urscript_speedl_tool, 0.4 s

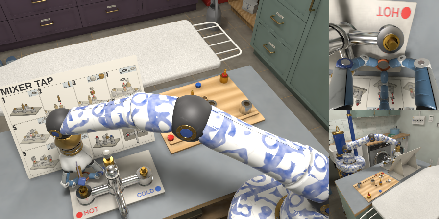R -264 815 484, 0 100 0, -99 0 13, 27, tips 0 -24 132, 18 10 132, -18 11 132. Base. Camera 853, -2 73 68, 100 3 0

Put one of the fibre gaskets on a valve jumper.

speedl(in_tool([0.000, -0.001, -0.011, 0.00, 0.00, 0.00]), a=5)
rq_move(232)
set_thumb([0.000, 0.000, 0.000])
set_index([-0.002, -0.003, -0.002])
set_middle([0.000, 0.000, 0.000])
set_base([0.000, 0.000, 0.000])
